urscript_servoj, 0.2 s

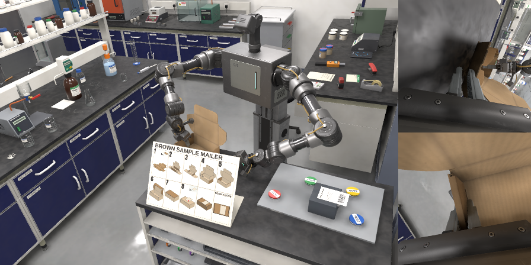R joints 95 12 -123 87 -68 25 -16, 471 -158 915, -35 -6 -94, 0 100 -7, 12. L joints 64 60 -98 110 -15 12 -35, 474 184 935, 21 -84 -50, 12 -49 86, 12. Torso joints 800. Base. Camera 1415 1117 1995, -53 -65 -54, -73 68 -9
servoj([1.6588, 0.2056, -2.1383, 1.5183, -1.1898, 0.4380, -0.2818]) # right
rq_move(228) # right
servoj([1.1231, 1.0450, -1.7109, 1.9228, -0.2583, 0.2086, -0.6045]) # left
rq_move(226) # left
set_torso([0.800])
set_base([0.000, 0.000, 0.0000])

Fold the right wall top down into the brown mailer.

servoj([1.6551, 0.1842, -2.1490, 1.5034, -1.2009, 0.4382, -0.2796]) # right
rq_move(234) # right
servoj([1.1406, 1.0292, -1.7081, 1.9042, -0.2790, 0.2476, -0.6075]) # left
rq_move(206) # left
set_base([0.000, 0.000, 0.0002])
